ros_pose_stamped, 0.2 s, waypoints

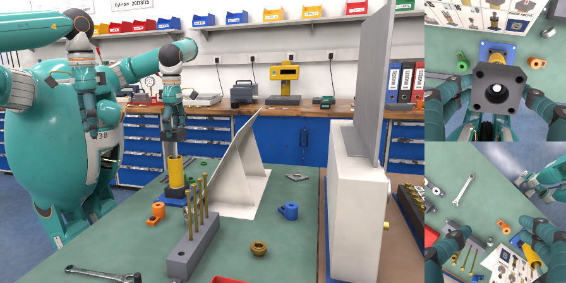R 325 -276 306, 0 0 -100, -71 71 0, 65, tips 0 -42 145, 12 40 147, -12 41 147. L 400 6 238, -3 1 -100, 9 -100 -1, 60, tips 0 41 145, 12 -35 147, -12 -37 146. Base. Camera 845 -847 457, -33 90 -26, 94 34 -4
right_pose: {position: {x: 0.3246, y: -0.2758, z: 0.3059}, orientation: {x: 0.382, y: -0.924, z: -0.001, w: 0.000}}
right_gripper: {position: 0.0653}
right_thumb: {thumb_x: 0.0000, thumb_y: -0.0420, thumb_z: 0.1455}
right_index: {index_x: 0.0115, index_y: 0.0404, index_z: 0.1467}
right_middle: {middle_x: -0.0115, middle_y: 0.0405, middle_z: 0.1465}
left_pose: {position: {x: 0.3995, y: 0.0058, z: 0.2375}, orientation: {x: -0.999, y: -0.043, z: 0.015, w: 0.005}}
left_gripper: {position: 0.0597}
left_thumb: {thumb_x: 0.0000, thumb_y: 0.0412, thumb_z: 0.1452}
left_index: {index_x: 0.0115, index_y: -0.0346, index_z: 0.1466}
left_middle: {middle_x: -0.0115, middle_y: -0.0367, middle_z: 0.1464}
base: {forward: 0.0000, left: 0.0000, turn_left: 0.000}

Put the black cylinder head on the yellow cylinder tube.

right_pose: {position: {x: 0.3238, y: -0.2758, z: 0.3063}, orientation: {x: 0.382, y: -0.924, z: -0.001, w: 0.000}}
right_gripper: {position: 0.0657}
right_thumb: {thumb_x: 0.0000, thumb_y: -0.0422, thumb_z: 0.1455}
right_index: {index_x: 0.0115, index_y: 0.0401, index_z: 0.1467}
right_middle: {middle_x: -0.0115, middle_y: 0.0408, middle_z: 0.1465}
left_pose: {position: {x: 0.3990, y: 0.0062, z: 0.2352}, orientation: {x: -0.999, y: -0.043, z: 0.015, w: 0.004}}
left_gripper: {position: 0.0449}
left_thumb: {thumb_x: 0.0000, thumb_y: 0.0065, thumb_z: 0.1353}
left_index: {index_x: 0.0115, index_y: -0.0078, index_z: 0.1387}
left_middle: {middle_x: -0.0115, middle_y: -0.0099, middle_z: 0.1385}
base: {forward: 0.0001, left: 0.0000, turn_left: 0.000}
